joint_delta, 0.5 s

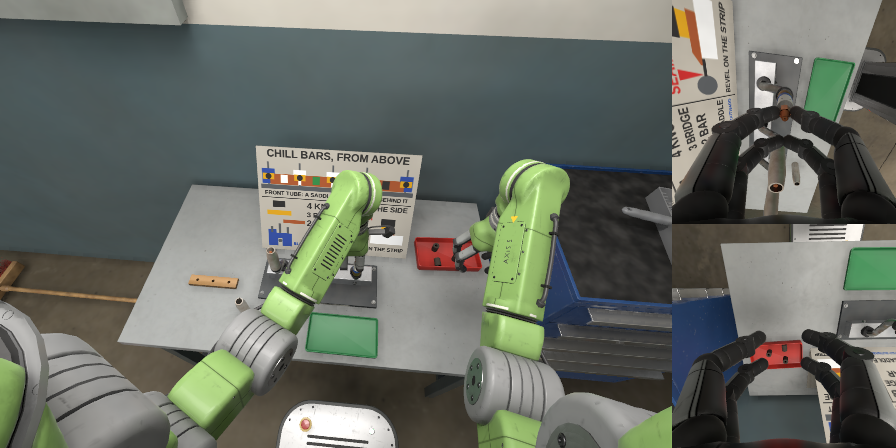R joints 12 -23 81 55 118 150 15, 464 -281 1041, 0 0 -100, -1 100 0, 39, tips 18 -27 146, 18 28 146, -18 28 147, -18 -27 146. L joints -27 -5 56 58 125 140 157, 476 1 985, 0 0 -100, -100 -9 0, 9, tips 19 13 146, 18 -12 146, -18 -6 143, -18 6 143. Torso joints 830. Base. Head 5 55. Camera 106 5 1666, 57 5 -82, 9 -100 0

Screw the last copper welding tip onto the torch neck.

R500500500500500500500501t500501500i500500500m500500500r500500500 L505506519464522474296491t500492497i497512495m500505498r500495498 B500500500 E500500
